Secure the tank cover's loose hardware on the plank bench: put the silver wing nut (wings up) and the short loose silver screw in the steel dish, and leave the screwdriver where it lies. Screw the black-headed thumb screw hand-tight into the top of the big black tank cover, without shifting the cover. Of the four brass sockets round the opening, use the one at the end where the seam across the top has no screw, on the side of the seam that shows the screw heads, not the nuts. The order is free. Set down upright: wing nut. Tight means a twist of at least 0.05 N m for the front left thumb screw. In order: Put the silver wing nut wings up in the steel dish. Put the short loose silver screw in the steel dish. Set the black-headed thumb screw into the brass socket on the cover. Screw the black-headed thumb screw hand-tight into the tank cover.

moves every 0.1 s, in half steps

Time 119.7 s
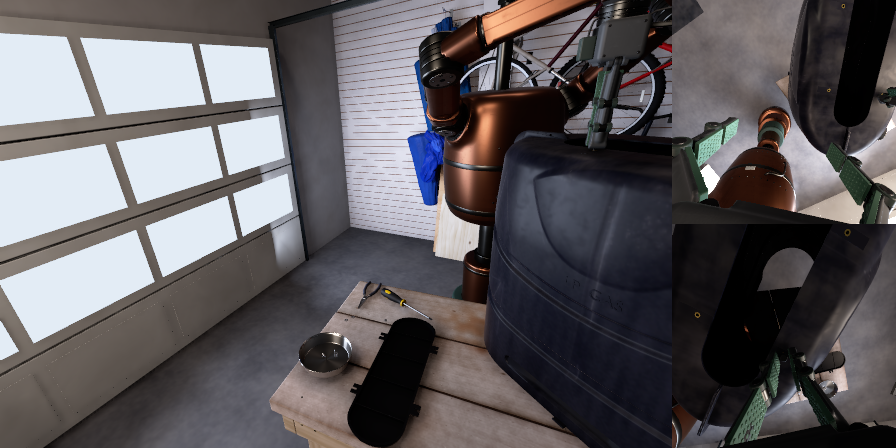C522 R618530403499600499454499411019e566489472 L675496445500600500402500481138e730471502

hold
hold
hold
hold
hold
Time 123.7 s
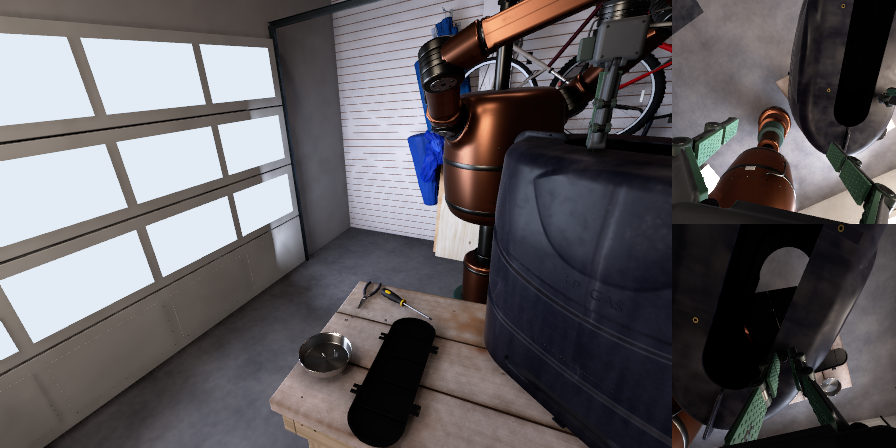C522 R618530403499600499450499413019e566492471 L675496445500600500402500481138e730471502

hold
hold
R500498502
hold
hold
R502498502500500502481
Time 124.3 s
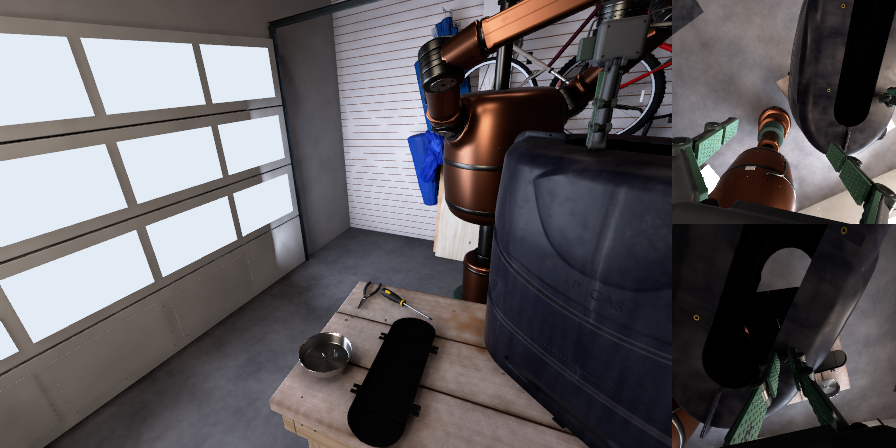C522 R618530403499600499451499413019e566492471 L675496445500600500402500481138e730471502

hold
R500500500
hold
hold
hold
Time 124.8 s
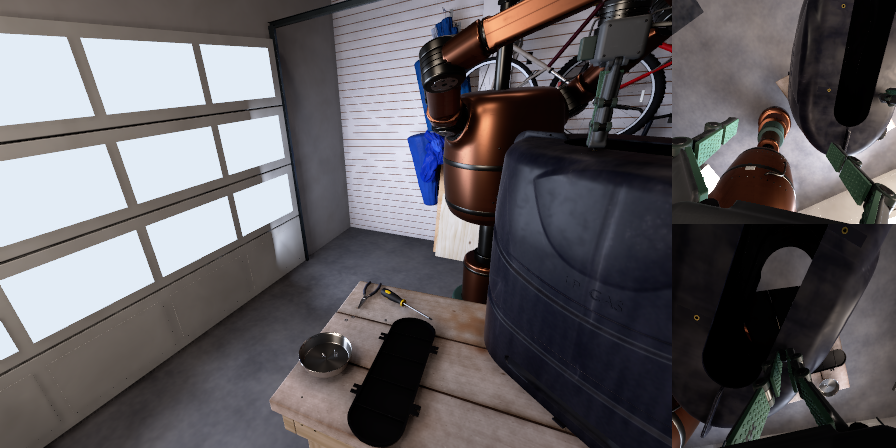C522 R618530403499600499451499413011e566492471 L675496446500600500402500481138e730471502

hold
hold
hold
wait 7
R500500500500502500500
R500500500500510500500
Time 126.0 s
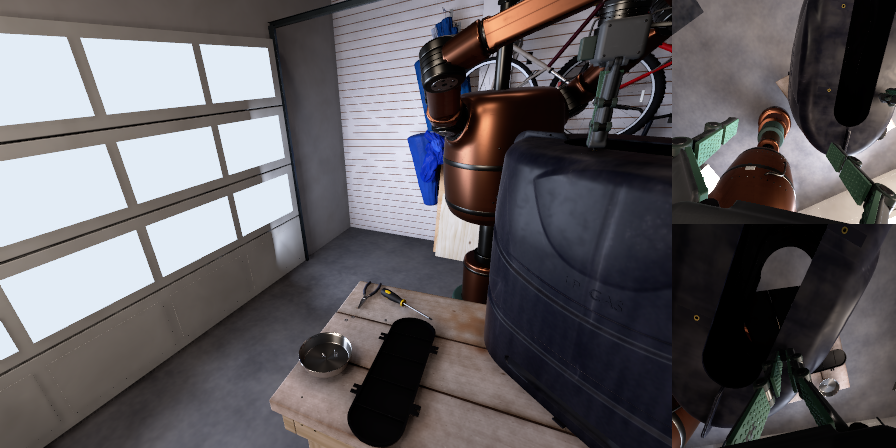C522 R618530403499600499451499413010e566492471 L675496446500600500402500481138e730471502

R500500500500520500500
R500500502500526500500
R500500502500528500500
R500500502500526500500
R500500502500526500500
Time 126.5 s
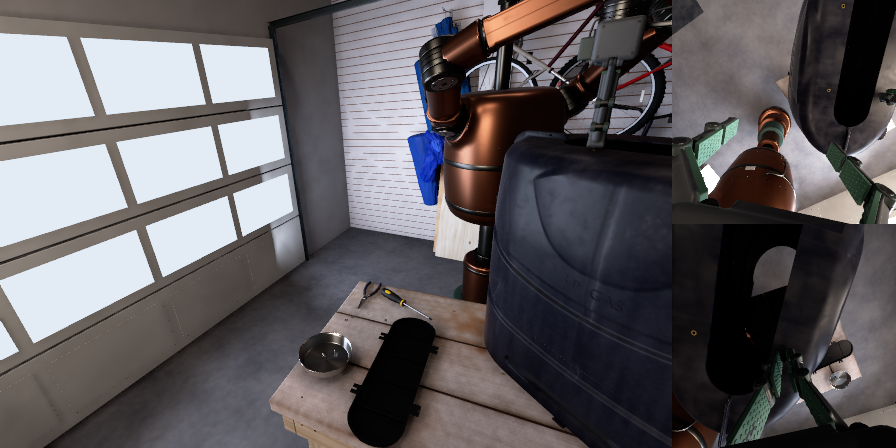C522 R618530403499600500436499423010e566492471 L675496445500600500402500481138e730471502

R500500502500526500500
R500500500500528500500
R500500500500528500500
R500500500500528500500
R500500502500528500500
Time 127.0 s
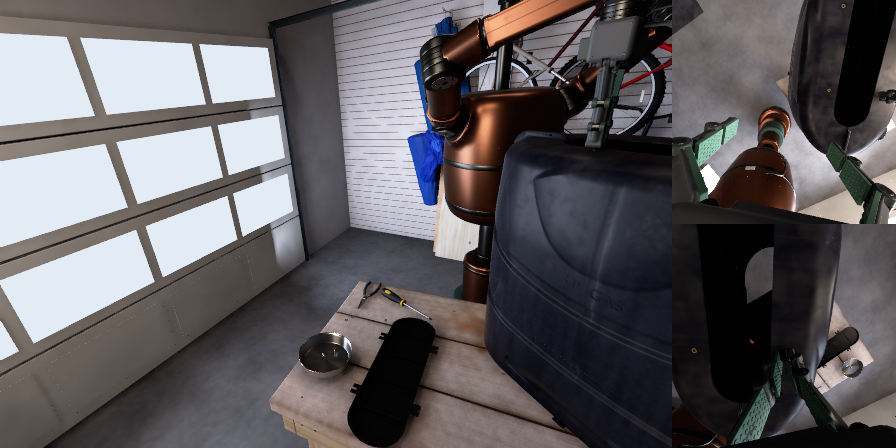C522 R618530403499600500422499438010e567491471 L675496446500600500402500481138e730471502

R500500502500528500500
R500500502500526500500
R500500502500526498500
R500500500500526498500
R500500500500528500500
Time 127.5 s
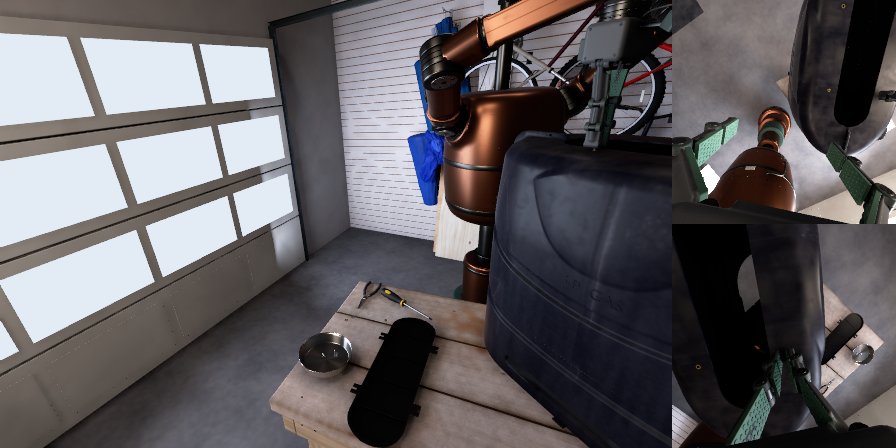C522 R618530403499600500411499455010e567491471 L675496445500600500402500481138e730471502

R500500500500528500500
R500500502498528500500
R500500502498526500500
R500500500500526500500
R500500500500528500500
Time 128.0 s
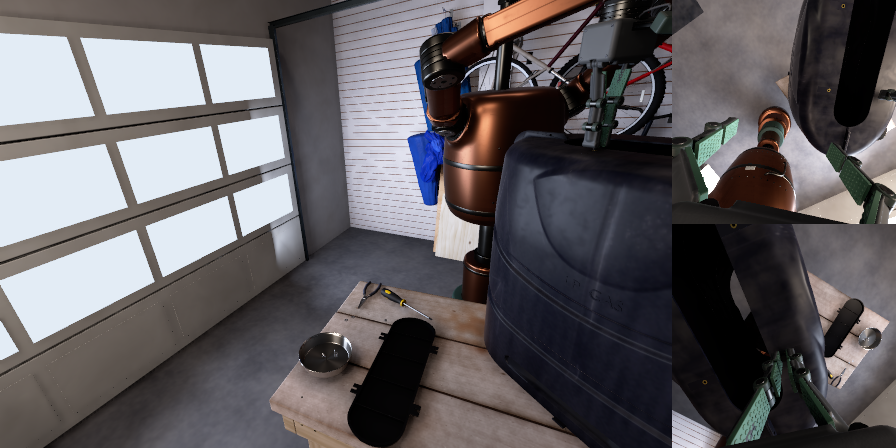C522 R618530403499600500403499474010e567490471 L675496445500600500402500481138e730471502

R500500500500528500500
R500500502498528500500
R500498500500524500500
R500498500500516500500
hold
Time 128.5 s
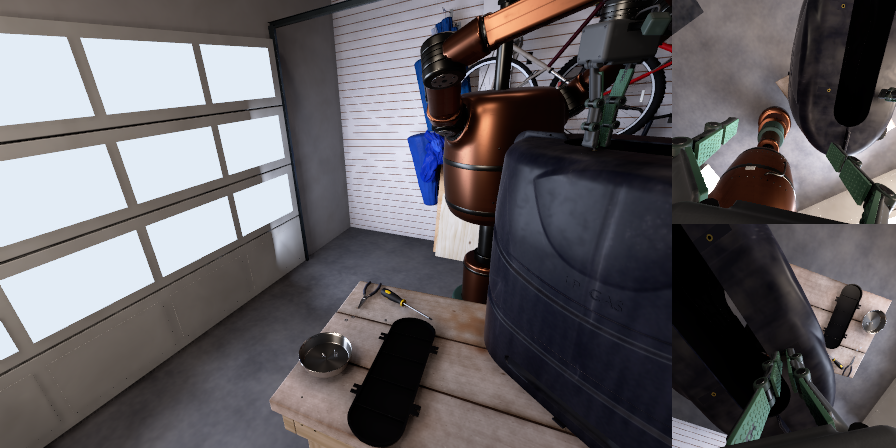C522 R618530403499600500400499491010e567490471 L675496445500600500402500481138e730471502

hold
hold
hold
R500498502500520500500
R500498502498552500500
R500500502498578500500
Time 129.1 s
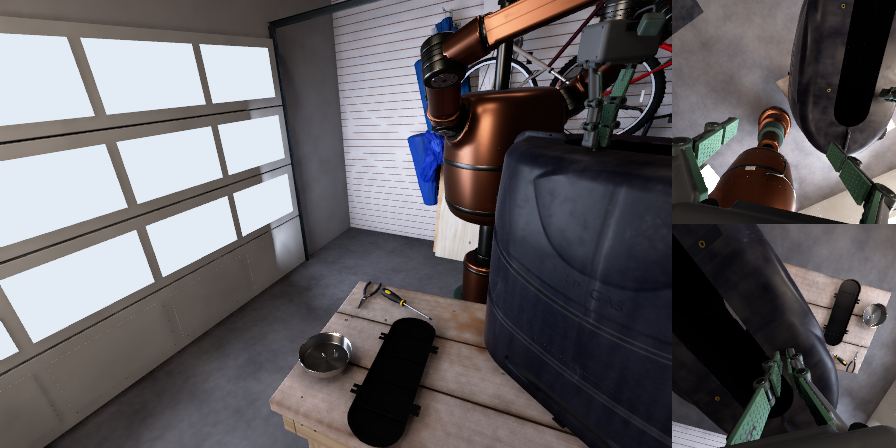C522 R618530403499600500400499502010e567490472 L675496445500600500402500481138e730471502

R500500500498590500500
R500500500500594498500
R500500500500596498500
R500500500500596500500
R500500500498596500500
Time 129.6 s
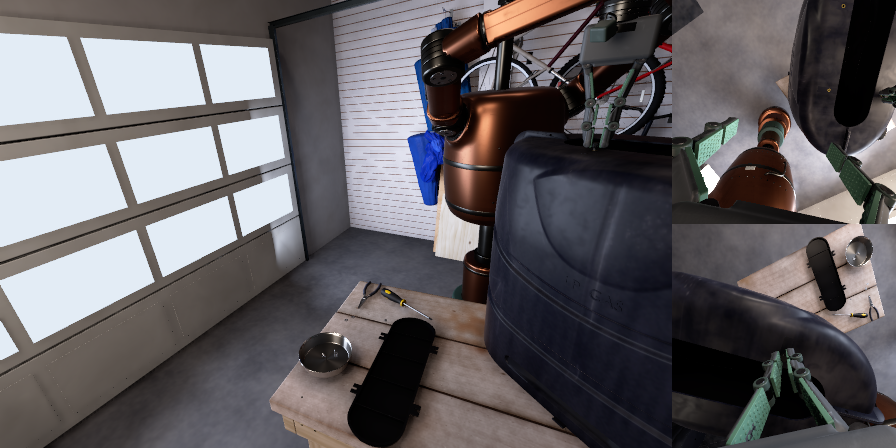C522 R618530403499600501425499566010e567488472 L675496446500600500402500481138e730471502

R500498502498596500500
R500498502498596500500
R500500500500596500500
R500498500500594500500
R500498502498594500500
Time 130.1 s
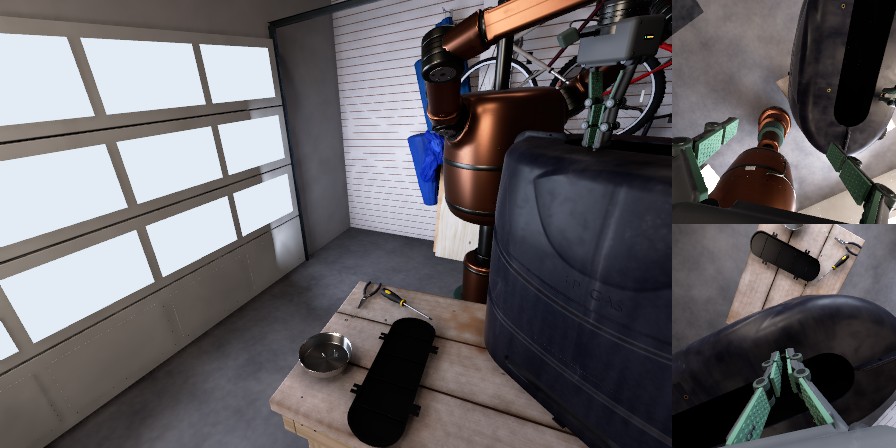C522 R618530404500600501486499599010e568486473 L675496445500600500402500481138e730471502

R500498502498590500500
R500498502498576500500
R500498500500558500500
R500498500500544500500
hold
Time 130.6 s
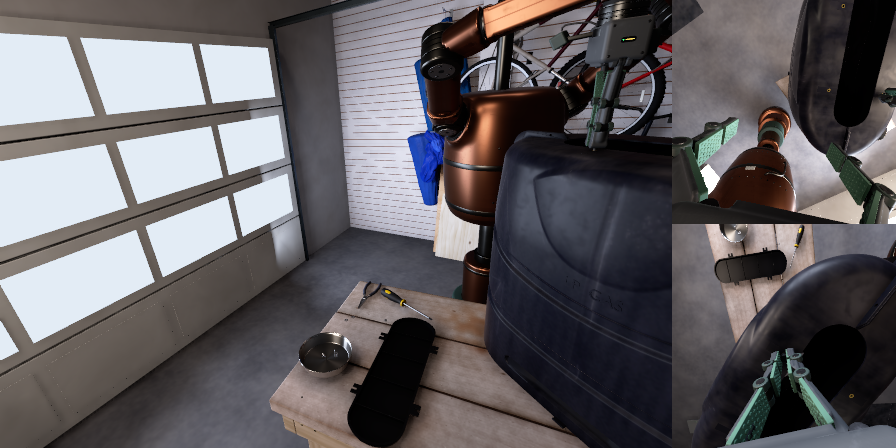C522 R618530404500600501538499592010e568485474 L675496445500600500402500481138e730471502

R500498500498512500500
hold
hold
hold
R500500500500500500514
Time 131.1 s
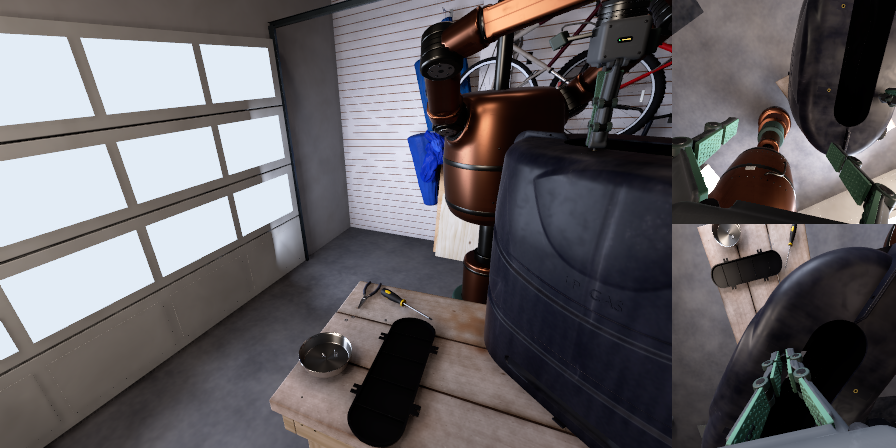C522 R618530404500600500543499590010e567484474 L675496446500600500402500481138e730471502

R500500500500500500508
R500500502
hold
hold
hold
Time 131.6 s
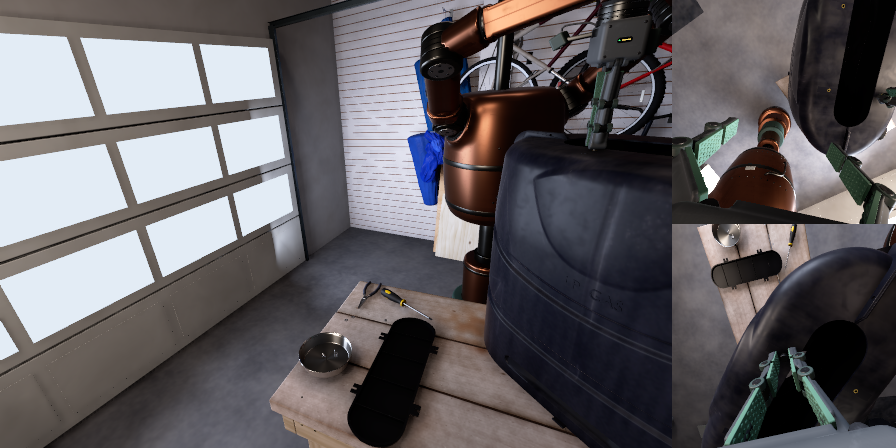C522 R618530404500600500543499590019e567485474 L675496445500600500402500481138e730471502

R502498502500476500500
R502500500500432500500
R500500500500392500500
R500500500500372500500
R500500502500366500500
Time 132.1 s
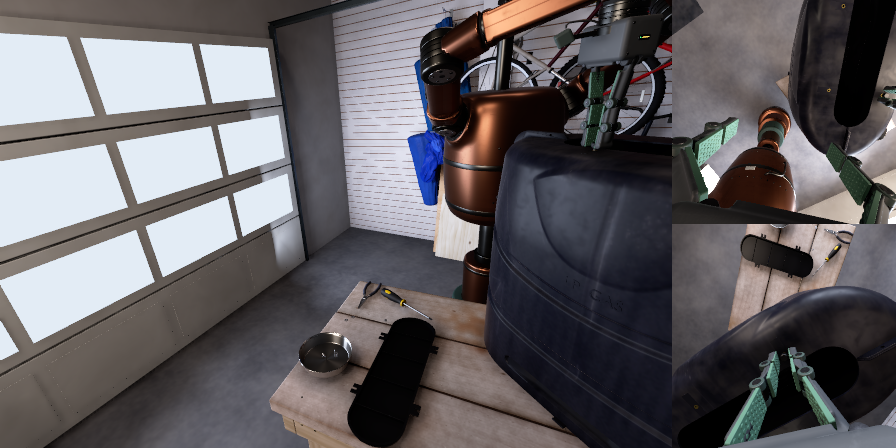C522 R618530403500600500483500599019e567487473 L675496445500600500402500481138e730471502

R500500502502364502500
R500500502500364502500
R500500502500364502500
R500500500500364500500
R500500502502362500500
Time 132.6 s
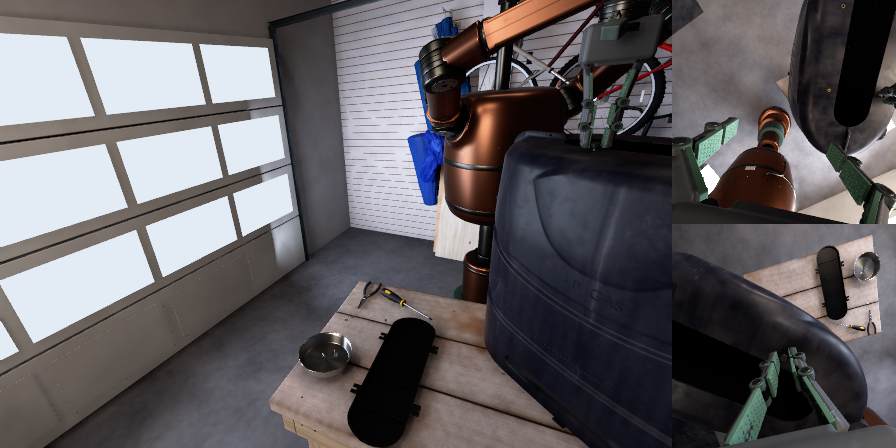C522 R618530403499600500407499537019e566493470 L675496445500600500402500481138e730471502

R500500500502362500500
R502500502500364502500
R500498500500364502500
R502498502500364502500
R500498502500364500500
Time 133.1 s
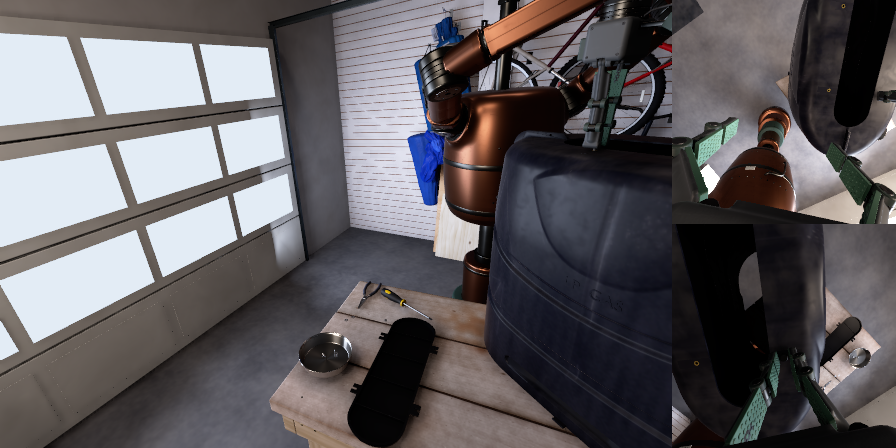C522 R618530403498600499420498440019e567497468 L675496445500600500402500481138e730471502

R500500502500374500500
R498500500500412500500
hold
hold
hold
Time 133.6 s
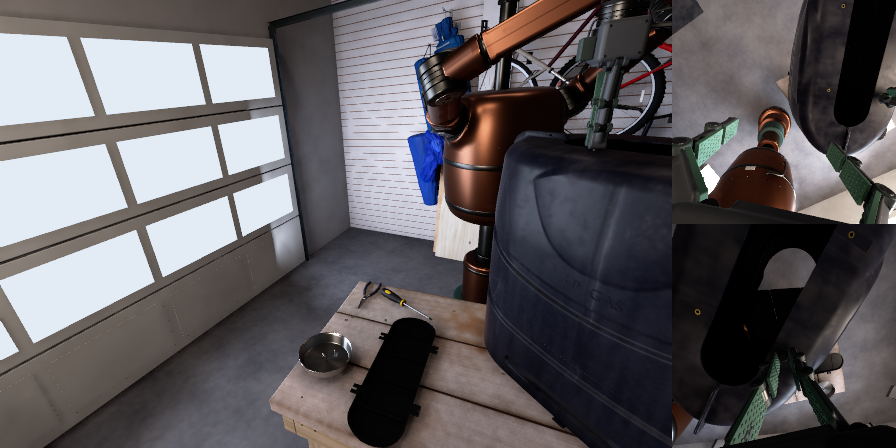C522 R618530403499600499457499410019e566500467 L675496445500600500402500481138e730471502

hold
R502498502500500500481
hold
hold
R500500500
hold
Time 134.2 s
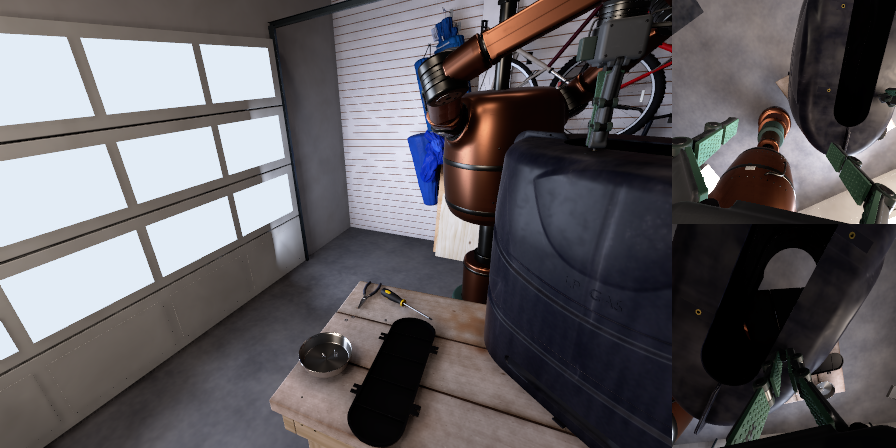C522 R618530403499600499457499410011e566500467 L675496445500600500402500481138e730471502

hold
hold
hold
hold
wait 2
R500500500500508500500
